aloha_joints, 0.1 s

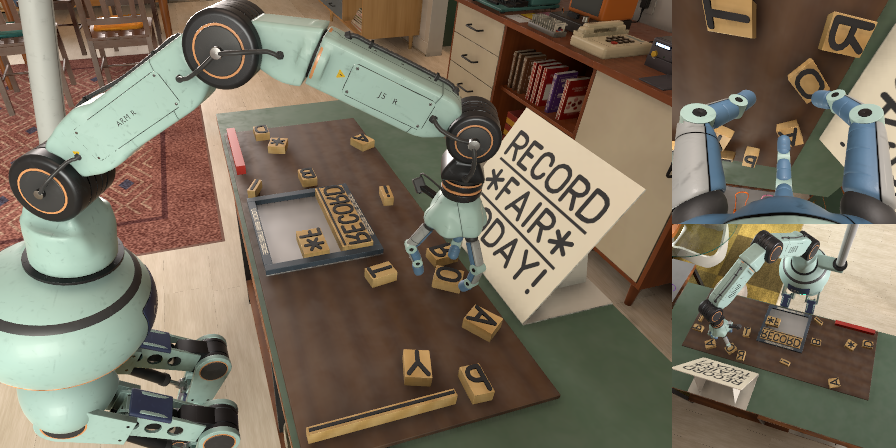R joints 25 38 65 5 68 -12, 544 -252 882, -1 0 -100, 97 -24 -1, 71, tips 0 -44 147, 37 22 146, -38 22 147. Torso joints 165. Base. Camera 192 -799 1435, 23 77 -60, 96 -28 0
[0.431, 0.662, 1.132, 0.086, 1.183, -0.213, 0.50, 0.000, -0.044, 0.147, 0.037, 0.022, 0.146, -0.038, 0.022, 0.147, 0.165, 0.000, 0.000, 0.000]

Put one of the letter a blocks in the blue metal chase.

[0.470, 0.853, 0.794, 0.092, 1.315, -0.101, 0.51, 0.000, -0.044, 0.147, 0.038, 0.022, 0.146, -0.038, 0.022, 0.147, 0.165, 0.000, 0.000, 0.000]
